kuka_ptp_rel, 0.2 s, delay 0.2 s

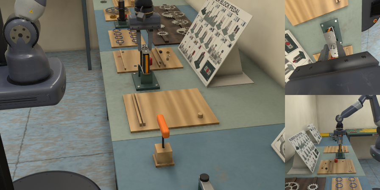R joints -2 30 93 0 58 92, 482 15 997, 0 0 -100, -100 -1 0, 28. Torso joints 540. Base. Camera 295 -1205 1456, 13 87 -47, 99 -15 -2

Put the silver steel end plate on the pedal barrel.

PTP_REL {A1 -0.10, A2 0.28, A3 -0.05, A4 0.00, A5 -0.23, A6 0.10}
GRIP(23.8)
